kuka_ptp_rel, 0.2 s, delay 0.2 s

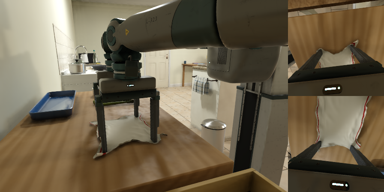R joints 91 -3 -98 81 -88 82 -20, 573 143 13, 0 0 -100, 97 22 0, 124. L joints 85 60 -89 115 86 -88 -21, 536 338 13, 0 1 -100, 97 24 0, 121. Torso joints 677. Base. Camera 539 742 235, -10 -96 -24, -99 11 -2

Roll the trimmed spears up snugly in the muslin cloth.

R: PTP_REL {A1 0.54, A2 0.06, A3 0.48, A4 0.19, A5 0.50, A6 0.59, A7 -1.91}
R: GRIP(118.3)
L: PTP_REL {A1 0.60, A2 -0.11, A3 0.44, A4 -0.10, A5 0.72, A6 -0.71, A7 -2.00}
L: GRIP(118.2)
